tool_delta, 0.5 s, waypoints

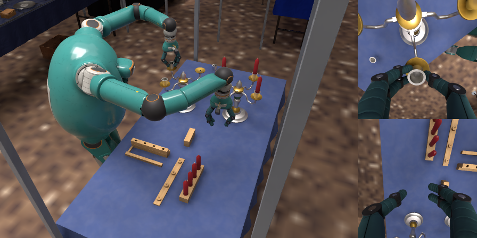R 161 871 969, 0 100 0, -97 0 26, 43, tips 0 -31 145, 12 30 147, -12 30 146. L -57 898 1499, 0 100 0, -92 0 -39, 19, tips 0 19 145, 12 -18 146, -12 -16 146. Base. Camera 1883, -1 66 75, 100 2 0

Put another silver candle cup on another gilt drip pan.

R500499500500500500501t500500500i500501500m500500500 L500498500500500592485t500472485i500524489m500521491 B500500500
